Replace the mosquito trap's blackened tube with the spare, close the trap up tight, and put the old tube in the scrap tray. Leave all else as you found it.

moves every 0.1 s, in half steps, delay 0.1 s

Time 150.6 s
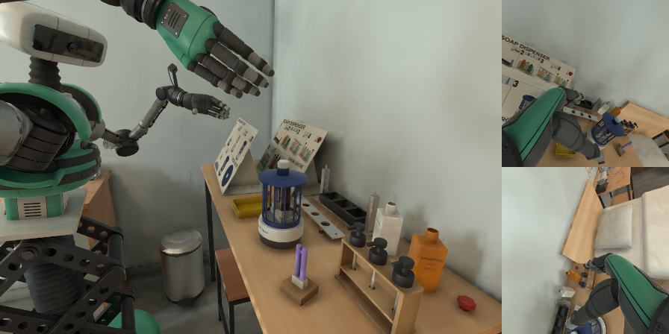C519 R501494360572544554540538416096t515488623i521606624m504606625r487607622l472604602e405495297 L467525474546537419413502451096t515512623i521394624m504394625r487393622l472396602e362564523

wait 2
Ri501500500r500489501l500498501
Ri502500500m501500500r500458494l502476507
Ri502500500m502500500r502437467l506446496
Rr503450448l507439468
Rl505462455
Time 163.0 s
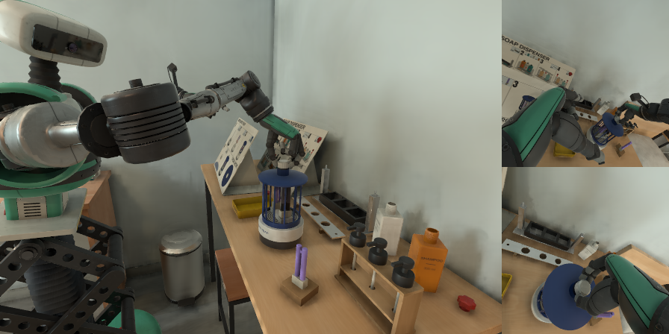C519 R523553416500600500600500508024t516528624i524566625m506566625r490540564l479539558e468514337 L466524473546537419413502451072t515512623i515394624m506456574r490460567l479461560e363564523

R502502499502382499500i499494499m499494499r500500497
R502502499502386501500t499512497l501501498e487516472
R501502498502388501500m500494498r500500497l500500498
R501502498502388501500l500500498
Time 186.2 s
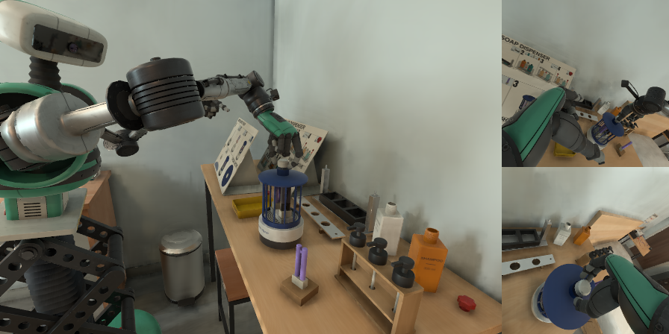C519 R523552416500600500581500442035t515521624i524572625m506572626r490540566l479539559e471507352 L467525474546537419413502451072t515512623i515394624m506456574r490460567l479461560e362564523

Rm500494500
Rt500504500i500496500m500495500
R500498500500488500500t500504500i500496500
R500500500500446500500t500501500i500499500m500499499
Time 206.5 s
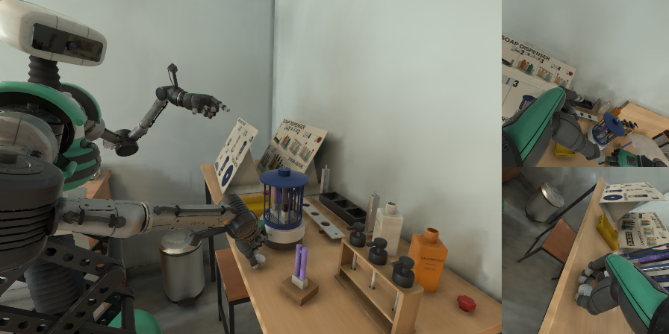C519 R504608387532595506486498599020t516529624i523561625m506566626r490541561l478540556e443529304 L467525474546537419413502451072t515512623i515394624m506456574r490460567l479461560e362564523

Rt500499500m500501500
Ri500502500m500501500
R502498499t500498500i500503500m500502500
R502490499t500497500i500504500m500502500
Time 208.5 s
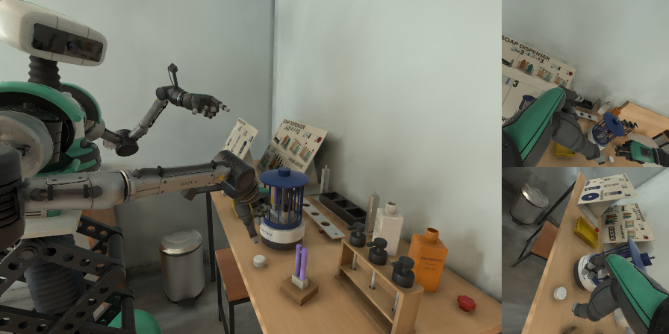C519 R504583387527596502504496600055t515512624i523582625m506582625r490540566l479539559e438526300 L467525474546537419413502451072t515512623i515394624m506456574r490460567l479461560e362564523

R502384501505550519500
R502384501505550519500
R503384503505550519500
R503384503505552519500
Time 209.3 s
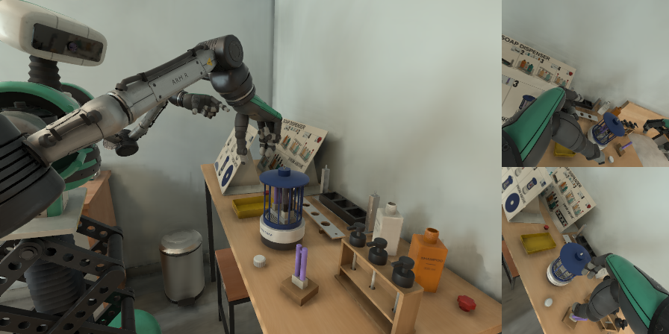C519 R504536387501600503568497573055t515512624i523582625m506582625r490540566l479539559e443522304 L467525474546537419413502451072t515512623i515394624m506456574r490460567l479461560e362564523

R509396504530542513500
R518408514534540512500e519484516
R538436534536540511500e524484521 Le500500500
R554462550536540511500
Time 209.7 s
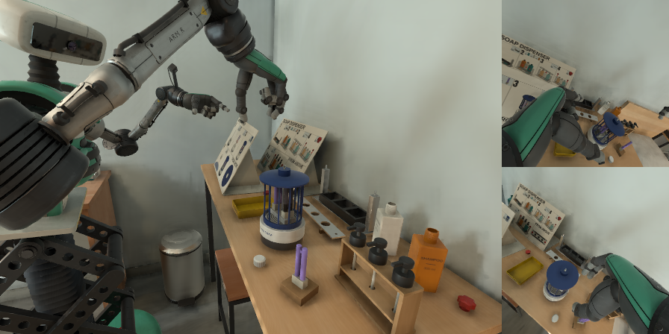C519 R506515389496597526587491548055t515512624i523582625m506582625r490540566l479539559e447520307 L467525474546537419413502451072t515512623i515394624m506456574r490460567l479461560e362564523

R561502559536542511500
R560528557537542509500
R543562538537542509500
R523588519536542509500
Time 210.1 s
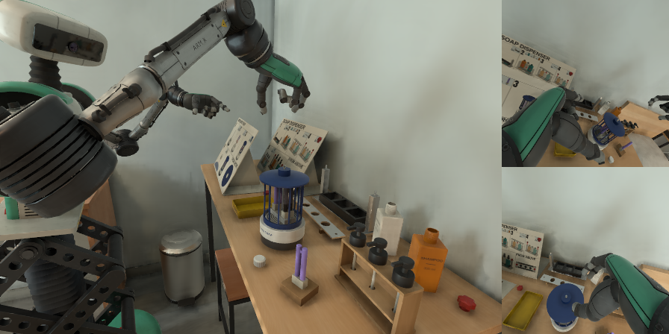C519 R519518402501585553599490514055t515512624i523582625m506582625r490540566l479539559e451520311 L467525474546537419413501451072t515512623i515394624m506456574r490460567l479461560e362564523

R507608504536542509500
R500616500536540509500
R500610506531534508500
R500596516522526507500
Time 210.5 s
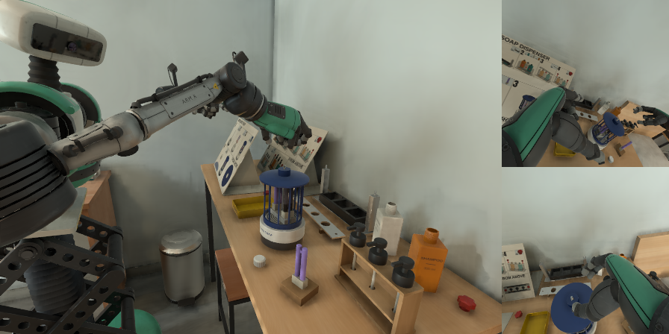C519 R521539404513570570599497485055t515512624i523582625m506582625r490540566l479539559e444524304 L467525473546537419413502451072t515512623i515394624m506456574r490460567l479461560e362564523

R502568522514516505500
R504542522
R502520514
hold
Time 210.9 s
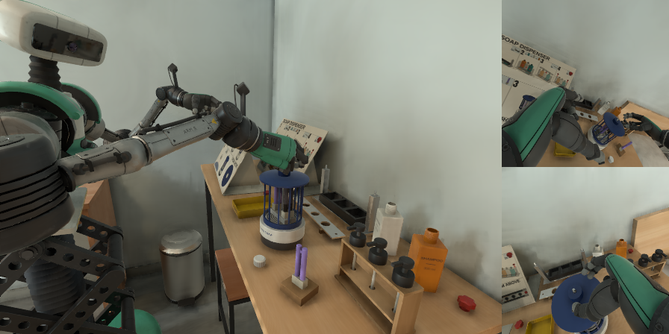C519 R521550408516566573598500478055t515512624i523582625m506582625r490540566l479539559e445526306 L467525474546537419413501451072t515512623i515394624m506456574r490460567l479461560e362564523

hold
R500498500
hold
Rt501498500i500503501m500498499
Rt501491501i498510502m499484492
Rt500483500i494518500m499468475
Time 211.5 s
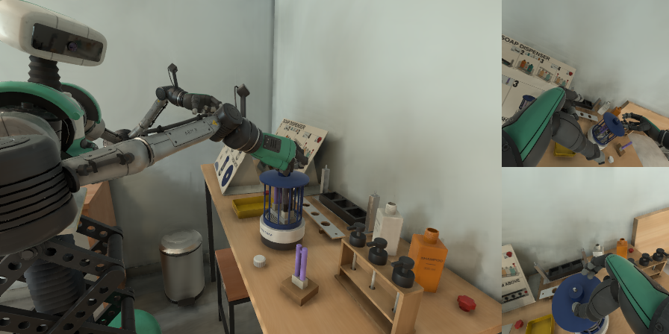C519 R521550408516566573598500478056t515511624i523584626m506580624r490540566l479539559e446526306 L467525474546537419413502451072t515512623i515394624m506456574r490460567l479461560e362564523

Rt500480499i494519498m500467460
Rt500485498i497513497m499480461
Rm500493480
Ri497501499m501498493
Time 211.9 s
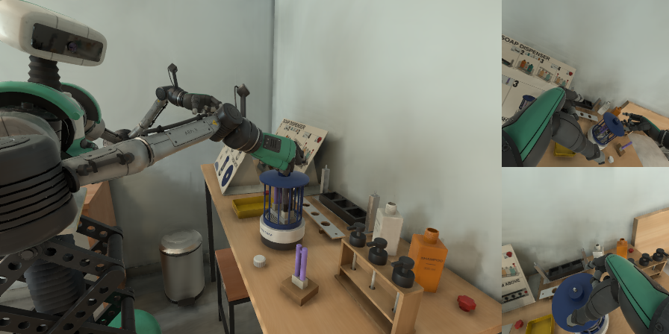C519 R521550408516566573598500478069t515490624i518605624m505545585r490540566l479539559e446526306 L467525474546537419413502451072t515512623i515394624m506456574r490460567l479461560e362564523

Rm501500496
hold
Rm500500497
Rt500505501i500499500
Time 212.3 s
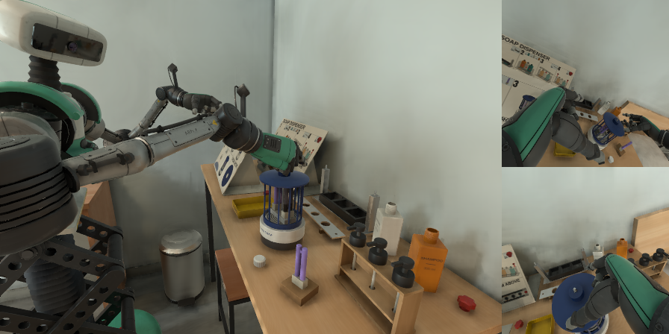C519 R521550408516566573598500478070t515488623i515602625m506544575r490540566l479539559e446526306 L467525474546537419413502451072t515512623i515394624m506456574r490460567l479461560e362564523

R501506504t500511501i500494500
R504514509t500515501i500490500
R506526517t500513500
R509536525t500512500i500491499
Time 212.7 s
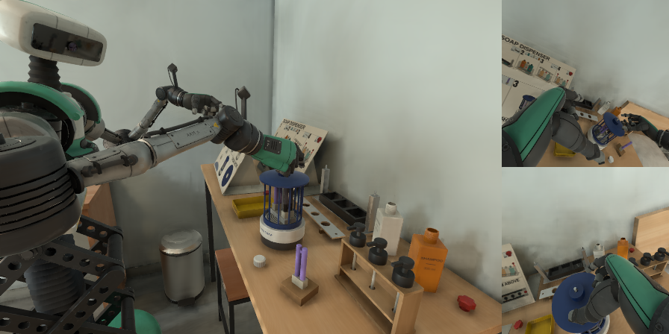C519 R522551410516566573598500478052t515501624i515592626m506543574r490540566l479539559e446526306 L467525474546537419413502451072t515512623i515394624m506456574r490460567l479461560e362564523

R509536525t500513500i500489500
R505526519t500506500i500488500
R503514510t500504500i500494500
Rt500503500i500496500
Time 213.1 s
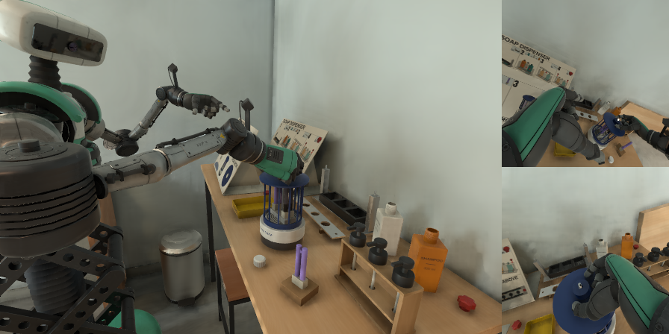C519 R524558414516566573598500478033t515513624i515579625m506543574r490540566l479539559e450529309 L467525474546537419413501451072t515512623i515394624m506456574r490460567l479461560e362564523

hold
R500498500t500501500i500498500
Rt500506499i500491499m500500498r500500499l500500499
Rt500502500i500497500m500501500r499500500l500500501
Rt500507500i500493500m500500501l500500501
